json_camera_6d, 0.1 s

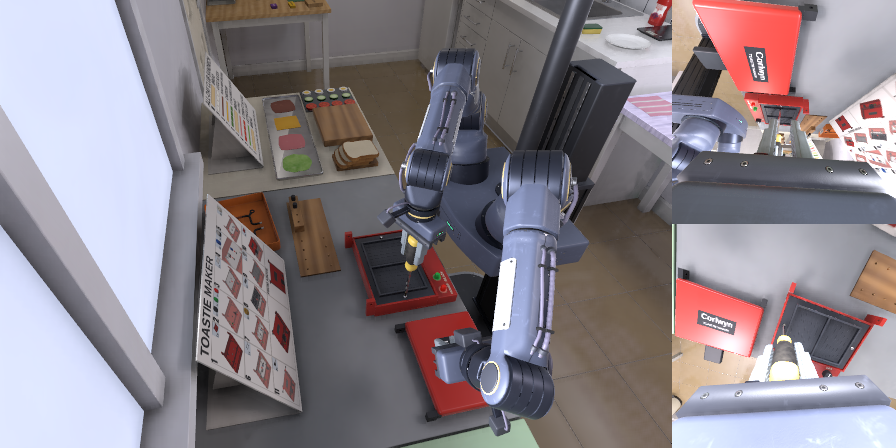R 167 65 913, -1 73 68, -59 -55 59, 29. L 203 219 762, -13 4 99, -98 14 -14, 18. Base. Camera 1691, -1 -73 -69
{"right": {"position": [0.167, 0.065, 0.913], "rotation": [-0.806, 0.400, -0.436, -0.592, -0.552, 0.588], "gripper": 0.029}, "left": {"position": [0.203, 0.219, 0.762], "rotation": [0.148, 0.989, -0.022, -0.980, 0.144, -0.138], "gripper": 0.018}, "base": [0.000, 0.000, 0.000]}

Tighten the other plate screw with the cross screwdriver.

{"right": {"position": [0.167, 0.068, 0.917], "rotation": [-0.936, 0.237, -0.261, -0.352, -0.643, 0.680], "gripper": 0.000}, "left": {"position": [0.203, 0.219, 0.762], "rotation": [0.148, 0.989, -0.023, -0.980, 0.144, -0.138], "gripper": 0.018}, "base": [0.000, 0.000, 0.000]}
